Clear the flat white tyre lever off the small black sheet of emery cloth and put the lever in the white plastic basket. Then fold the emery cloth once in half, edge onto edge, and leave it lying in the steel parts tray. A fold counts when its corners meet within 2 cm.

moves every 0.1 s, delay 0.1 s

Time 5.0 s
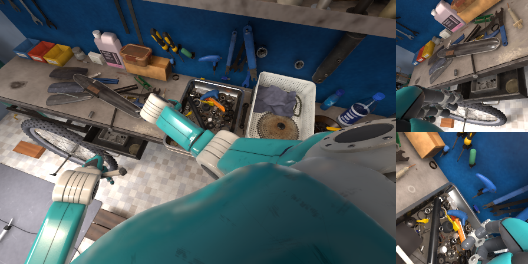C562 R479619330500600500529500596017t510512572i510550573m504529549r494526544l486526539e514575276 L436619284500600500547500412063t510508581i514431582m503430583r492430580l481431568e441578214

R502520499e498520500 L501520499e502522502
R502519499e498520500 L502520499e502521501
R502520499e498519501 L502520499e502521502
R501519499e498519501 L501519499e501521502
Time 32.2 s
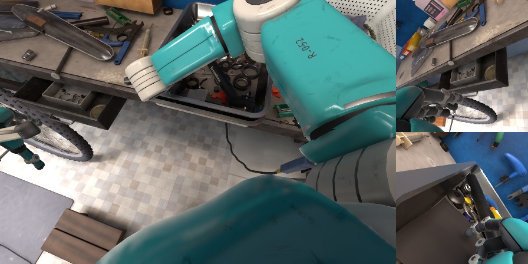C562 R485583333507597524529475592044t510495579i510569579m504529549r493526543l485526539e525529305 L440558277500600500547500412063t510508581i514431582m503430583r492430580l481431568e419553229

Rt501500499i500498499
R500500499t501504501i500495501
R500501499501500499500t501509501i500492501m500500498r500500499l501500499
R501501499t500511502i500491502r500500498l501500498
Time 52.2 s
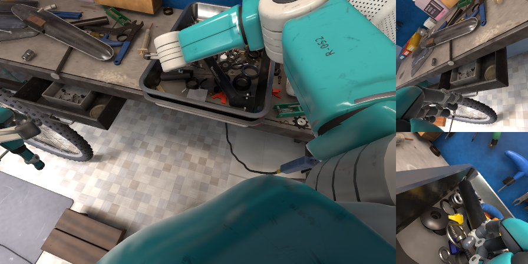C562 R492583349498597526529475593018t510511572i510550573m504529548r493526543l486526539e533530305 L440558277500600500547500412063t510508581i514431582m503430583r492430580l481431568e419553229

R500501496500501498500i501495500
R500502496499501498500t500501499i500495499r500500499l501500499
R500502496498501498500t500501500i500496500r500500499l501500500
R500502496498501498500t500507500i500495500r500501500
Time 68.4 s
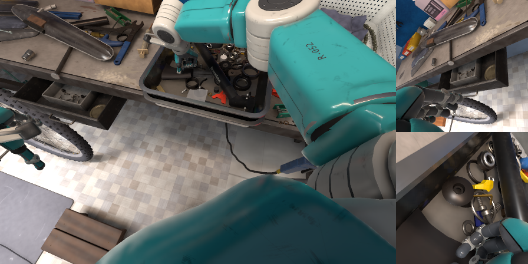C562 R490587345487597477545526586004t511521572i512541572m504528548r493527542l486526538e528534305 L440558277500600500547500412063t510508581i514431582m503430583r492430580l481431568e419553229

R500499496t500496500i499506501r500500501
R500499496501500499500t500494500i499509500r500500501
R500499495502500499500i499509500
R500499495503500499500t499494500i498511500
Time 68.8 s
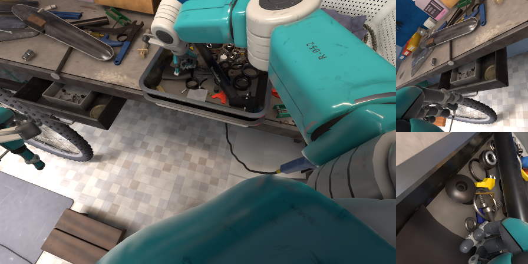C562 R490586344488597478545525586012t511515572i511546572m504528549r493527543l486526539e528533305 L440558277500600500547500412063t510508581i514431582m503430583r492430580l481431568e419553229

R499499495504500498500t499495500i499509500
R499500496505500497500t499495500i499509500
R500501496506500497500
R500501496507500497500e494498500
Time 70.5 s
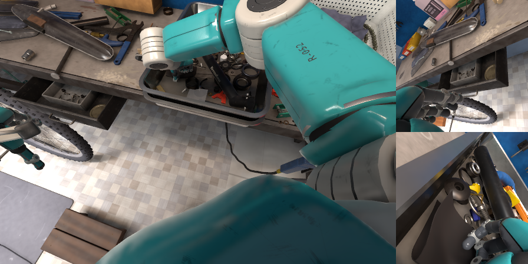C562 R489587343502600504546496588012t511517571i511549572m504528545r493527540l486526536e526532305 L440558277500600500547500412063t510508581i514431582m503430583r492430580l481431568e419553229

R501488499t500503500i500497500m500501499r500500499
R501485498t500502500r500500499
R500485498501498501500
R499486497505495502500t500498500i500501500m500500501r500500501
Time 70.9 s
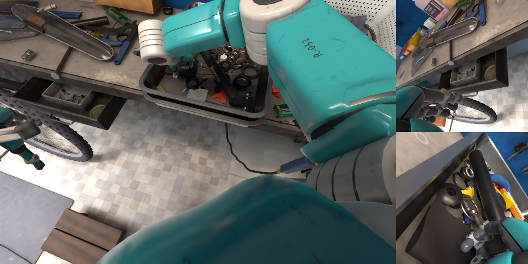C562 R489583342501600504546496589008t511520571i511546572m504529545r493527540l486526537e527529305 L440558277500600500547500412063t510508581i514431582m503430583r492430580l481431568e419553229

R499488497508492503500t500496501m500499503r500500502l500500501
R498489497510490504500t500495501i500501501m500499504r500500503l501499502
R497489497510490504500
R498490497508492503500l500500501e505494500
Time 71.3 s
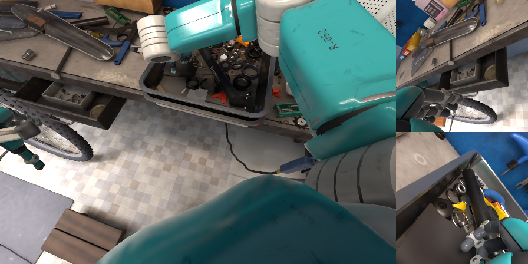C562 R488578342497599514537488592011t511517572i511547572m504528547r493527541l486526537e531527305 L440558277500600500547500412063t510508581i514431582m503430583r492430580l481431568e419553229

R499493497506494502500r500500501e502495500
hold
Rl500500501
hold
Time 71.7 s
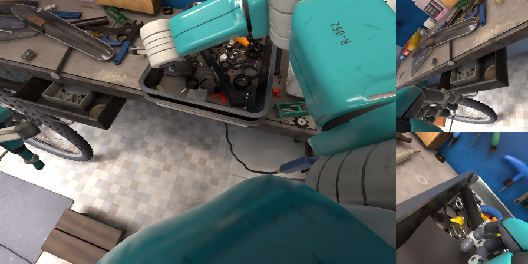C562 R487575342492597522529481594013t511515572i511547573m504528548r493527543l486526538e533525305 L440557277500600500547500412063t510508581i514431582m503430583r492430580l481431568e419553229

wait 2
R498501501501499502500t500501500i500499500
R495503503503499504500
R491506505504499506500t500504499i500496498l501500499
R490508506505498508500t500501500i500499500l501500500
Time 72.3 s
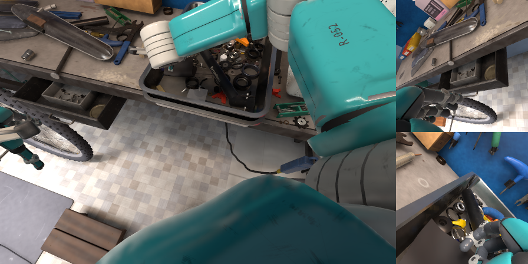C562 R485576343488596525529479593012t511515572i511546573m504528548r493527543l486525539e532527305 L440557277500600500547500412063t510508581i514431582m503430583r492430580l481431568e419553229

R492508505504498507500t500503499i500497499
R495508503502499504500t501505498i501495498m500500498r500500498l500500499
R498509501t500499500i500501500m500500501r500500501l500501500
R500510500t500498501r500500501
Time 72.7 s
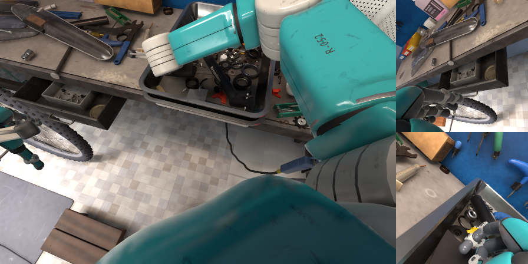C562 R482580345480594529529478593007t511519571i511543572m504528548r493527543l486525539e531530305 L440557277500600500547500412063t510508581i514431582m503430583r492430580l481431568e419553229

R501510500i499503502r500500501l500500501
R500510499
R500509499
R501508499
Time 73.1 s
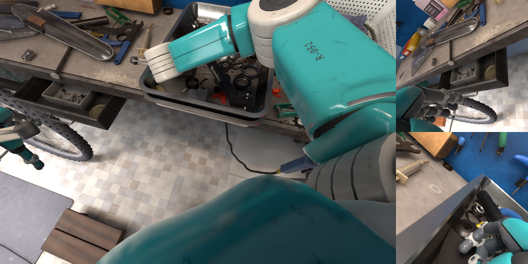C562 R481584346480594529529478593010t511517572i511545573m504528549r493527544l486526539e530533305 L440557277500600500547500412063t510508581i514431582m503430583r492430580l481431568e419553229

R501505499
R501501499
R502494499
R502487498
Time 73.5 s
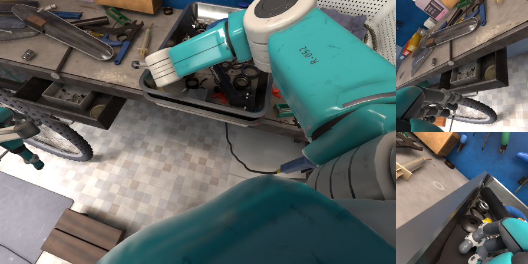C562 R481586346480594529529477593009t511518571i511545573m504528549r493527544l486526539e529534305 L440557277500600500547500412063t510508581i514431582m503430583r492430580l481431568e419553229

R505483497500502500500e503487500
R508483495499504499500t500499500i500501500e503487500
R512487494498508497500
R515490493496512495500t500498500i500502500
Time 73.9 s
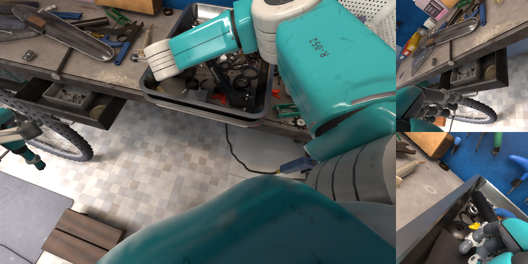C562 R483581345481594529531478592010t511517572i511545573m504528549r493527544l486526539e531530305 L440558277500600500547500412063t510508581i514431582m503430583r492430580l481431568e419553229

R517491493496514494500t500499500
R517492493496514494500
R513494494497511496500
R509495496498507498500
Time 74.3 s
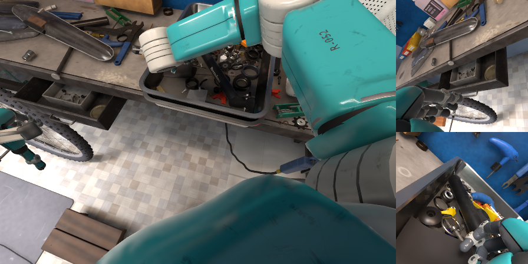C562 R490577342495597525549480585012t511515572i511547573m504528549r493527544l486526539e532527305 L440558277500600500547500412063t510508581i514431582m503430583r492430580l481431568e419553229

R506497498499504499500
hold
hold
hold
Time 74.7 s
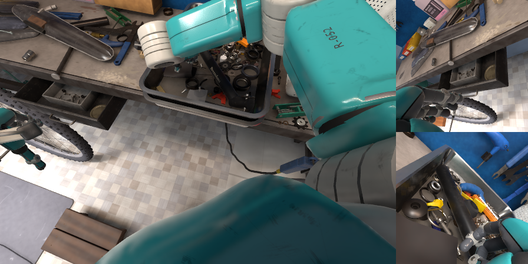C562 R492576342498597524553481583012t511515572i511547573m504528549r493527544l486526539e532527305 L440558277500600500547500412063t510508581i514431582m503430583r492430580l481431568e419553229

hold
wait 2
R501500498500503499500
R503500498500506499500
R504501498500511499500
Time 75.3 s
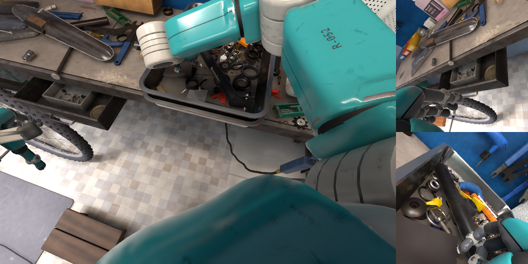C562 R492577341499597524555480581012t511515572i511547573m504528549r493527544l486526539e531527305 L440558277500600500547500412063t510508581i514431582m503430583r492430580l481431568e419553229

R506501498500515499500t500501500i500499500
R506501498500517499500
R507501498500518499500t500502500
R507501498500519498500t500501500
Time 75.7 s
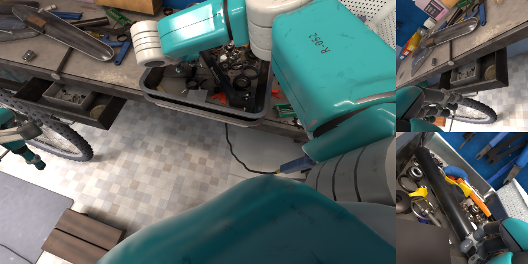C562 R495577341506597523571480567011t511516572i511546573m504528549r493527544l486526539e528529305 L440558277500600500547500412063t510508581i514431582m503430583r492430580l481431568e419553229

R507502498500519498500i500499500
R506502498500518499500e484504497
R506502498500518499500
R505502498501517498500
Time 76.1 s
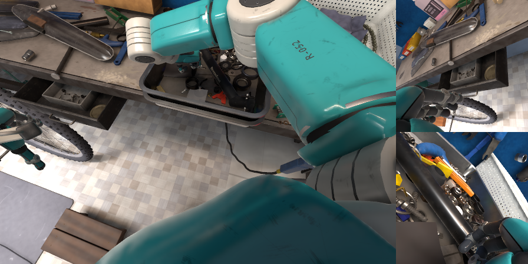C562 R497578340514597520586478546010t511517572i511545573m504528549r493527544l486526539e522531304 L440558277500600500547500412063t510508581i514431582m503430583r492430580l481431568e419553229

R505503498500514499500
R505503499500510500500
R505504499500506500500
R504507498500503499500
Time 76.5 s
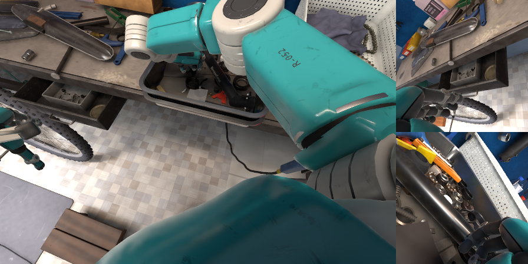C562 R499579340519597517593477528010t511517572i511545573m504528549r493527544l486526539e518533303 L440558277500600500547500412063t510508581i514431582m503430583r492430580l481431568e419553229

R503509498
R502510499501501500500
R502511499
R502511498500501500500
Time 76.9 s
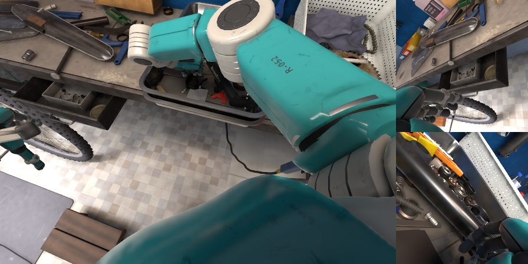C562 R500584340520596517593476526010t511517572i511545573m504528549r493527544l486526539e517536302 L440558277500600500547500412063t510508581i514431582m503430583r492430580l481431568e419553229

R502509498500501500500
R502505499500501500500
hold
hold
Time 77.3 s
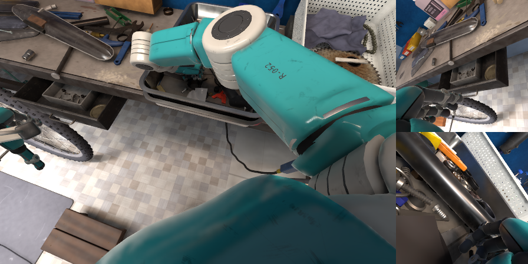C562 R500587341520596517594476525009t511518571i511545573m504528549r493527544l486526539e515539302 L440558277500600500547500412063t510508581i514431582m503430583r492430580l481431568e419553229

hold
R503501499500500500500t500499502
hold
hold
R503495498
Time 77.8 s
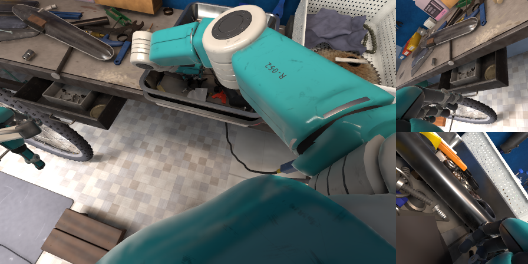C562 R500586341520597517594476525009t511518571i511545573m504528549r493527544l486526539e516539302 L440558277500600500547500412063t510508581i514431582m503430583r492430580l481431568e419553229

R502487498
R500482498
R498480498500498500500t500498500i500502500
R498485498499494501500t500498499
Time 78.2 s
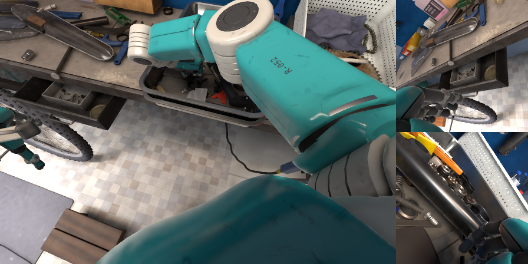C562 R499582340520596517594476525010t511517573i511545573m504528549r493527544l486526539e517536302 L440558277500600500547500412063t510508581i514431582m503430583r492430580l481431568e419553229

R499492498499489501500t499496499i499504499
R499495498499485502500
R499495498498483502500t499495500i499505500e512489503
R498495498498483502500
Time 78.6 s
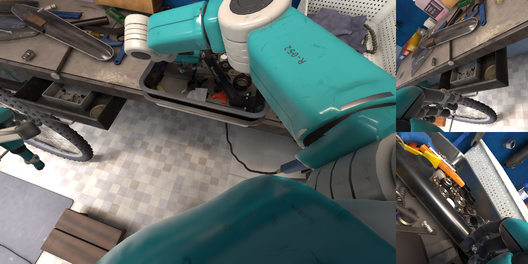C562 R498578340515597518588479542015t510513572i511549572m504528549r493527544l486526539e522531304 L440558277500600500547500412063t510508581i514431582m503430583r492430580l481431568e419553229

R497495498498483502500t500495500i500505500
R496495498498483502500t500496500i500503500
R496494498498483502500i500504500
R496494498498483502500t500496500i500503500
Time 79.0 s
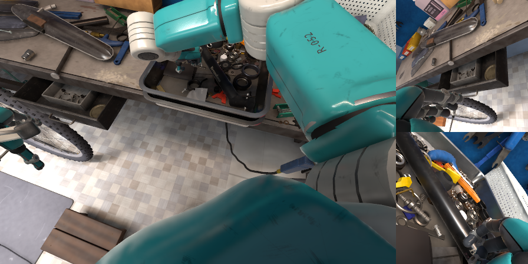C562 R496576340509598518577482561022t510509572i510554573m504528549r493527544l486526539e526528305 L440558277500600500547500412063t510508581i514431582m503430583r492430580l481431568e419553229

R496495498499483502500t500494500i500505500
R496495498499483502500
R496495498498483502500i500505501
R496495499498484502500t500497502
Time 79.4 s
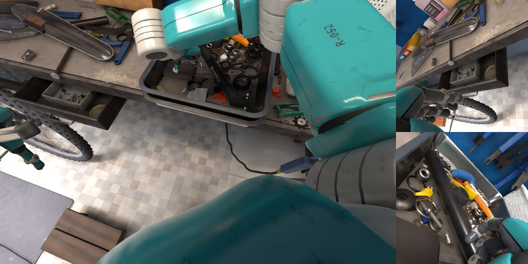C562 R494574339501598518560485579030t510503572i510558573m504528549r493527544l486526539e531526305 L440558277500600500547500412063t510508581i514431582m503430583r492430580l481431568e419553229

R497496499499486502500t500497502i500503502
R497496499499489502500t500497502
R498497498499492501500
hold
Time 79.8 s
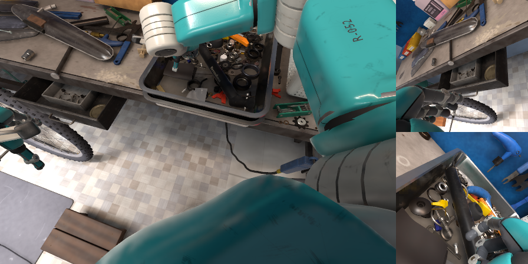C562 R492572339495599515543489590036t510500574i510562575m504528549r493527544l486526539e536525305 L440558277500600500547500412063t510508581i514431582m503430583r492430580l481431568e419553229

hold
hold
R501493499t500499501i500502501
R501484499t500497502i500504503e499491499
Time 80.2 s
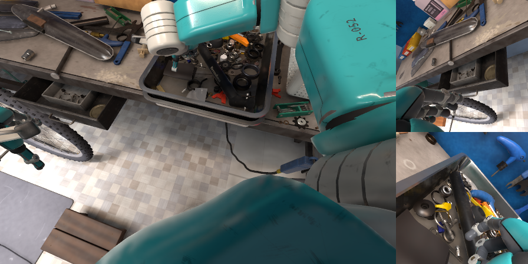C562 R491572339494599514539489591037t510499575i510562575m504528549r493527544l486526539e536525305 L440558277500600500547500412063t510508581i514431582m503430583r492430580l481431568e419553229

R503473496t500496503e502486498
R505466492500499500500i500503503e505483497
R509463483501497497500t500497502i500502502e510481495
R513464475501496494500t500497502i500502502
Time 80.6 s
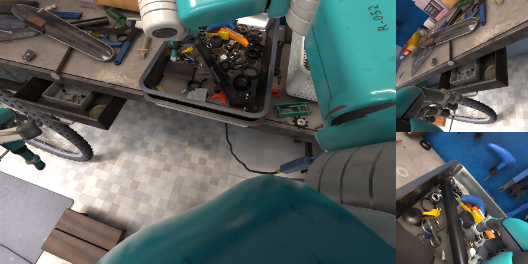C562 R493560337495599514538489592043t510495578i510567579m504528549r493527544l486526539e540517303 L440558277500600500547500412063t510508581i514431582m503430583r492430580l481431568e419553229

R515468472501495493500
R515473473502495494500i500501501
R511480478501497495500
R508487485500498496500
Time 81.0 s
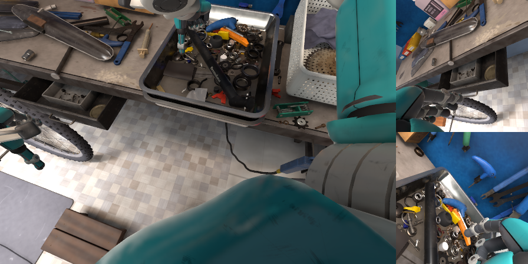C562 R498548327502599517531484594047t510492579i510569580m504528549r493527544l486526539e545512301 L440558277500600500547500412063t510508581i514431582m503430583r492430580l481431568e419553229

R504493492
hold
hold
hold
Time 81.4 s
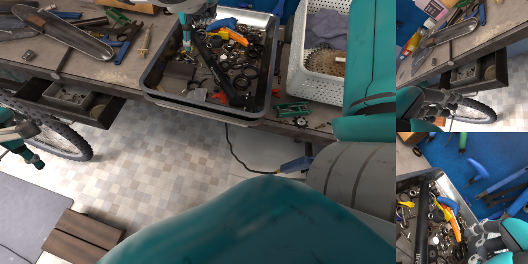C562 R500545324505598517529483594047t510492579i510570580m504528549r493527544l486526539e546510300 L440558277500600500547500412063t510508581i514431582m503430583r492430580l481431568e419553229

hold
hold
R500500499
hold
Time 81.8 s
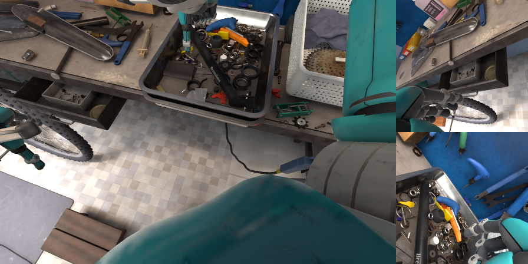C562 R500545324505598517529483594047t510492579i510570580m504528549r493527544l486526539e546510300 L440558277500600500547500412063t510508581i514431582m503430583r492430580l481431568e419553229

hold
hold
hold
hold
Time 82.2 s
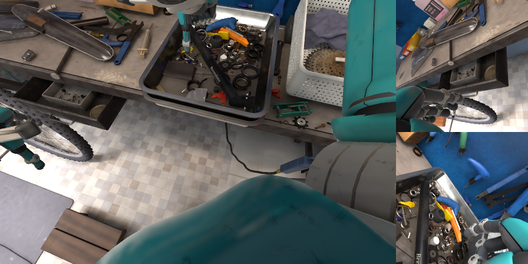C562 R500545324505598517529483594047t510492579i510570580m504528549r493527544l486526539e546510300 L440558277500600500547500412063t510508581i514431582m503430583r492430580l481431568e419553229

done
